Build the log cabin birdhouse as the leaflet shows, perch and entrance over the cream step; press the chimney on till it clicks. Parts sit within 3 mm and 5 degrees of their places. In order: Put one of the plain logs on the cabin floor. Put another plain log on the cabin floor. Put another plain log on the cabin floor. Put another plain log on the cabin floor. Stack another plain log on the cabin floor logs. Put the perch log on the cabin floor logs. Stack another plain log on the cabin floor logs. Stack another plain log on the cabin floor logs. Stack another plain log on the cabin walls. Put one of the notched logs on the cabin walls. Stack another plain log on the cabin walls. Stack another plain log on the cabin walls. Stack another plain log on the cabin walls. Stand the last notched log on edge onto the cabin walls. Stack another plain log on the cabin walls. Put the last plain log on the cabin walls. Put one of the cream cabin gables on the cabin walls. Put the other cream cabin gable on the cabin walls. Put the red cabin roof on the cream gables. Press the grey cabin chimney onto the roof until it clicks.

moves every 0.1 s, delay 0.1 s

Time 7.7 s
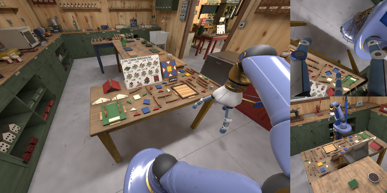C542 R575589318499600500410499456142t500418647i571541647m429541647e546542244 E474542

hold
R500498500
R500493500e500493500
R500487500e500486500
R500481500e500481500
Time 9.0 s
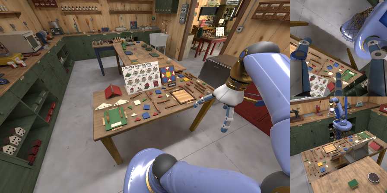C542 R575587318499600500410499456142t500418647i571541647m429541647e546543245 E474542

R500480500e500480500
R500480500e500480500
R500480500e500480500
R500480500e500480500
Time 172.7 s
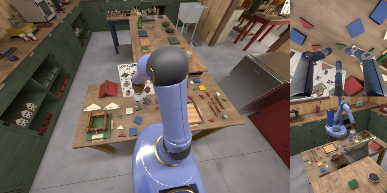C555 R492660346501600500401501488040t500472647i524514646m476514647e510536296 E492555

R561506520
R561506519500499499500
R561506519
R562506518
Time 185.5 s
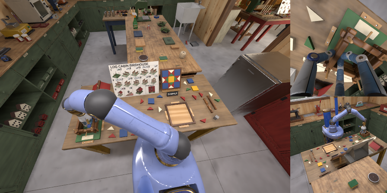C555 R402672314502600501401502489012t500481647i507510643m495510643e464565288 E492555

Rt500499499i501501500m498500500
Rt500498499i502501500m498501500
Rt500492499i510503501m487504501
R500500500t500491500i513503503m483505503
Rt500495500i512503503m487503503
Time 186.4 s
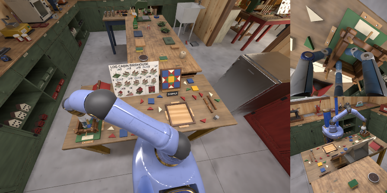C555 R402672314502600500401502489039t500472646i523514646m477514646e464565288 E492555

R499499500i501500500
hold
R499499499
R500492499
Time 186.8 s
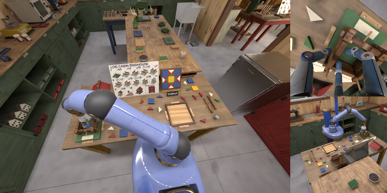C555 R402672314502600500401502489040t500472646i524514647m476514646e464565288 E492555

R500480500
R501466501
R503455501
R516461506
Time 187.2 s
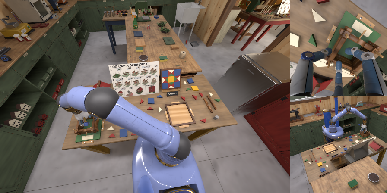C555 R402664314502600500401502489040t500472646i524514647m476514646e467561287 E492555

R538481514e525473499
R555497520
R560503522
R561505522
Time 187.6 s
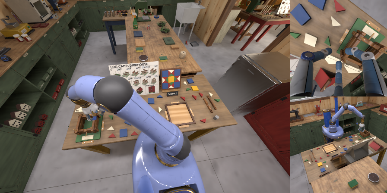C555 R420654320502600501401502489040t500472646i524514647m476514646e478550287 E492555

R560505522
R560505522
R561505522
R560505522500499499500
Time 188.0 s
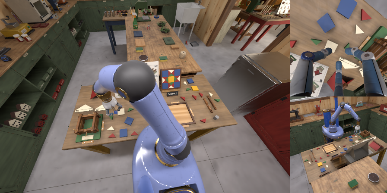C555 R446657329501600500401501489040t500472646i524514647m476514646e491541290 E492555

R560505522
R561505522
R560506522e519495506
R561506522
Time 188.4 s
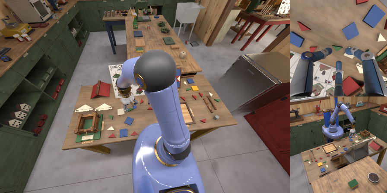C555 R472659339501600500401501488040t500472646i524514647m476514646e503537293 E492555

R560505521
R561505520
R561505520
R561505519
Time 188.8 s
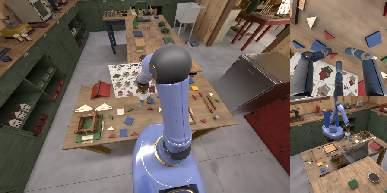C555 R499661348501600500401501488040t500472646i524514647m476514646e512536297 E492555

R562505517500500500500
R563505515
R564505513
R563506510e520506514
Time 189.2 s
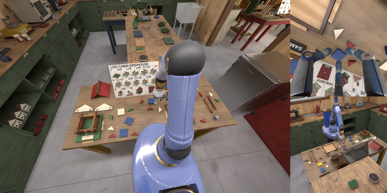C555 R522663354500600500401500488040t500472646i524514647m476514646e522537303 E492555

R563506508500499499500
R564505507
R564505506
R564505505
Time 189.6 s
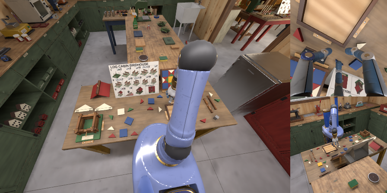C555 R553666358500600500401500487040t500472646i524514647m476514646e533540310 E492555

R564505504
R565505504
R564505504e530516512
R564505504e530518511
